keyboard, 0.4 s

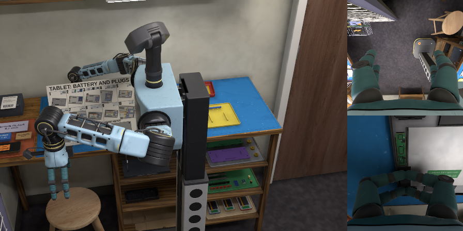R -499 1374 1940, 1 100 -6, 99 0 17, 0, tips 19 -5 109, 19 7 109, -19 6 108, -19 -6 109. L -336 938 959, 0 100 0, -16 0 99, 112, tips 19 66 131, 19 -66 131, -19 -66 131, -19 66 131. Base. Camera 2227, 0 59 81, 100 -1 0

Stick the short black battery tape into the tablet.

R> a1 r2
